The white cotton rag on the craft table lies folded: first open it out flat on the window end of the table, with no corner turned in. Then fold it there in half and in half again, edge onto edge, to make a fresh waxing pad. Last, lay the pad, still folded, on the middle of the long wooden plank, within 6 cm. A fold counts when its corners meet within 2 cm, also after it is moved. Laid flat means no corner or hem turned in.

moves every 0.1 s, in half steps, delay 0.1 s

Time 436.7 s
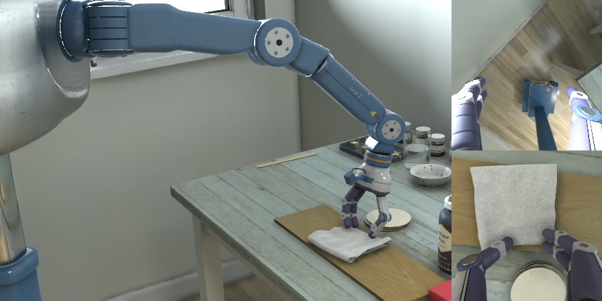C520 R562681613477597489443495582047t500469645i512533647m488532647e515571604 L378606758500600500595500469126t500575645i512426647m488426647e353511683

hold
Rm500502500
Rm500503500
hold
Rm500502500
Rt500493500m500501500
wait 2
Rm500501501
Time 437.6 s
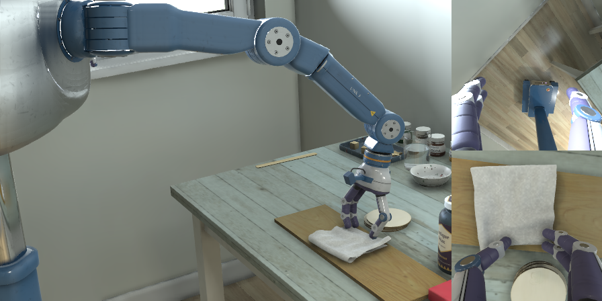C520 R562681613477597488443496582049t500466645i512533647m488532646e515571604 L378606758500600500595500469126t500575645i512426647m488426647e353511683

hold
hold
Rm500502501
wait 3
R496488491
R496480491m500502501
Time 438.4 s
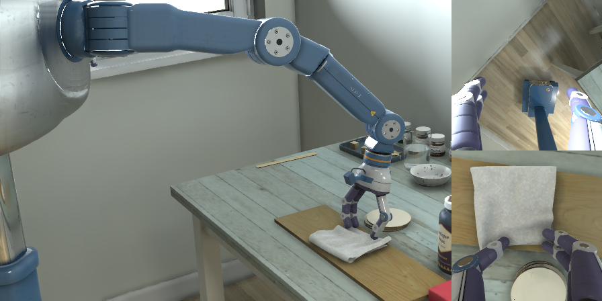C520 R563681613477597489443496582053t500463645i512533647m488532646e515571604 L378606758500600500595500469126t500575645i512426647m488426647e353511683

R494470492
R495462493m500499500
R505456496498504496500
R516456497496506495500
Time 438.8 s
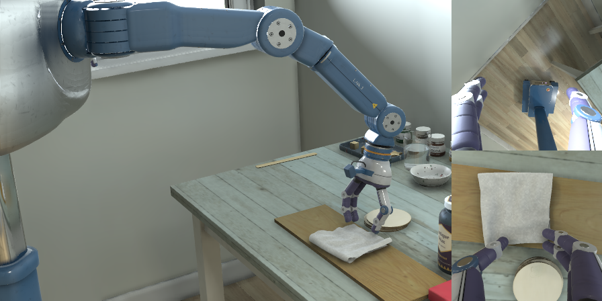C520 R563676613477597489443496582055t500461645i512533647m488533647e517565602 L378606758500600500595500469126t500575645i512426647m488426647e353511683

R516464497497506497500
hold
hold
R494492492499500498500
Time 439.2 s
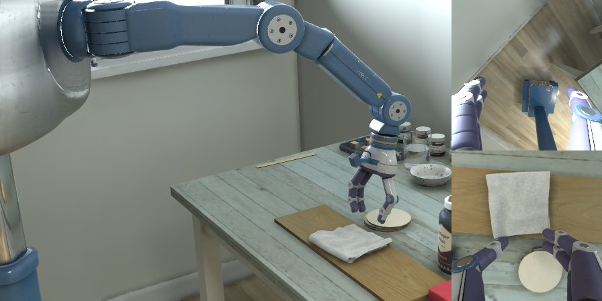C520 R566671613478597488446498584055t500461645i512533647m488533647e517563602 L378606758500600500595500469126t500575645i512426647m488426647e353511683

hold
hold
R485478506499500498500t500494500i500511500m500511499
R478464519497500497500t500482500i500523500m500523499
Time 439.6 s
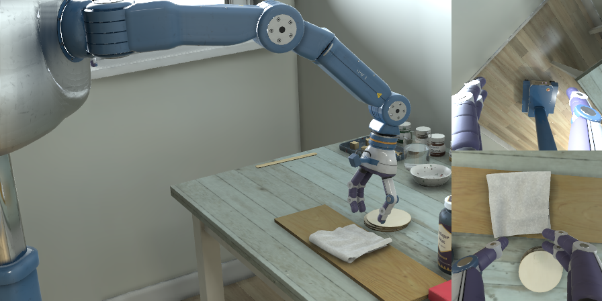C520 R566671613479597488446499584055t500461645i512533647m488533647e517562601 L378606758500600500595500469126t500575645i512426647m488426647e353511683

R470448531495502493500t500472500i500532500m500529500
R463440540495502493500t500471501i500527501m500527501
R456436545498500490500t500480500i500516500
R454440544502500488500t500492500i500510499m500512499
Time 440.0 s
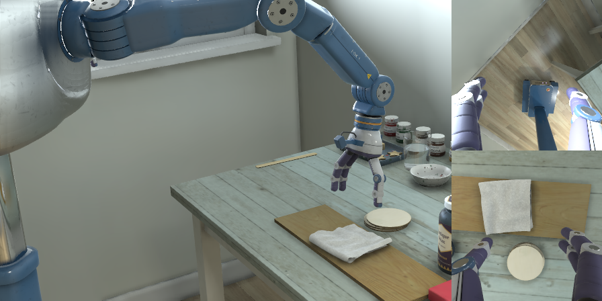C520 R560662623483597486446503584119t500430646i512567648m488565648e518550598 L378606758500600500595500469126t500575645i512426647m488426647e353511683

R450440546504502489500t500497499
R446442547506502489500i500504499m500504499
R446446545510502489500
R445448544513502490500
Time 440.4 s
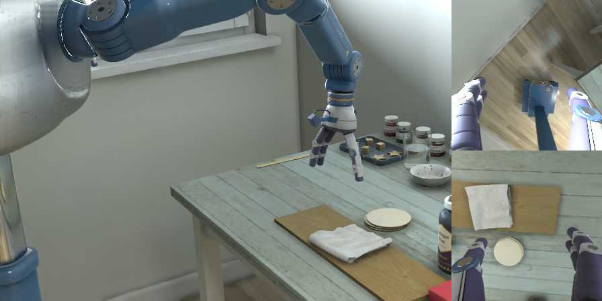C520 R552653635491599489446504584126t500425646i512573647m488573647e518539590 L378606758500600500595500469126t500575645i512426647m488426647e353511683

R445448544513502490500
R447452543509502492500
R454460535505502496500
R464468522501502497500
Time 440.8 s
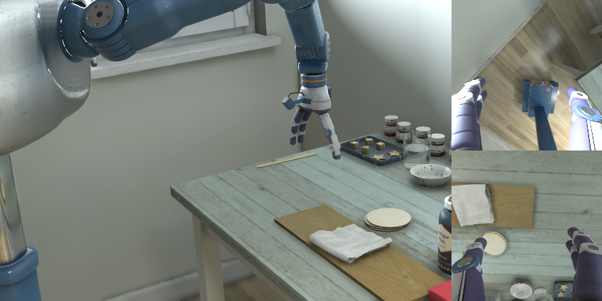C520 R541643649499600498447501585126t500424645i512574647m488574647e517534586 L378606758500600500595500469126t500575645i512426647m488426647e353511683

R478480505t500501500
R491490489
R496494482501500502500
hold
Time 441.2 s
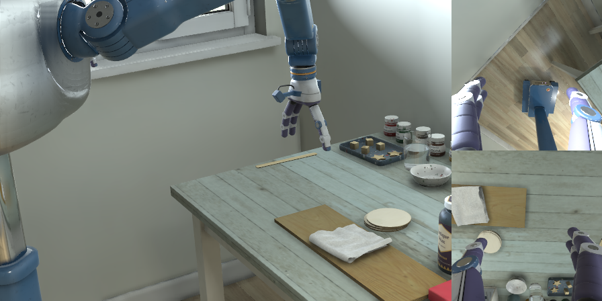C520 R537640654501600499448501585126t500425645i512574647m488574647e515529590 L378606758500600500595500469126t500575645i512426647m488426647e353511683

hold
hold
hold
hold
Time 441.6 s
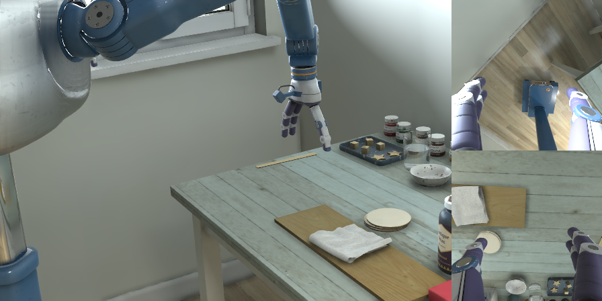C520 R537640654500600500447500585126t500425645i512574647m488574647e515529590 L378606758500600500595500469126t500575645i512426647m488426647e353511683

hold
hold
hold
hold
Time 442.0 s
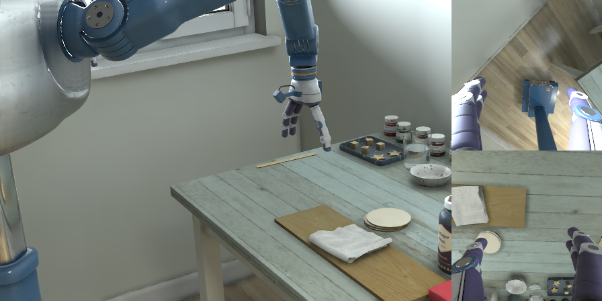C520 R537640654500600500447500585126t500425645i512574647m488574647e515529590 L378606758500600500595500469126t500575645i512426647m488426647e353511683

hold
hold
hold
hold
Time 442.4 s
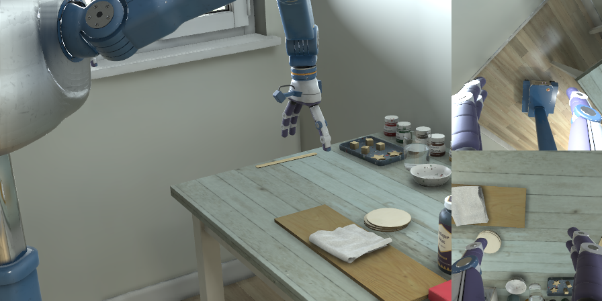C520 R537640654500600500447500585126t500425645i512574647m488574647e515529590 L378606758500600500595500469126t500575645i512426647m488426647e353511683

hold
hold
hold
hold
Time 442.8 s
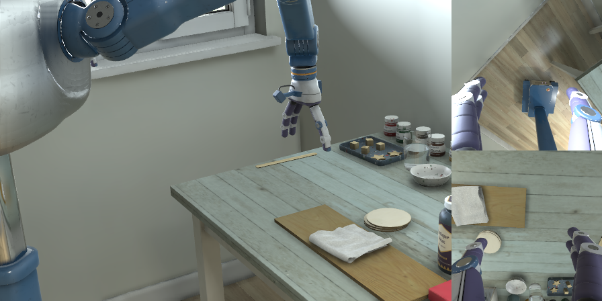C520 R537640654500600500447500585126t500425645i512574647m488574647e515529590 L378606758500600500595500469126t500575645i512426647m488426647e353511683

done
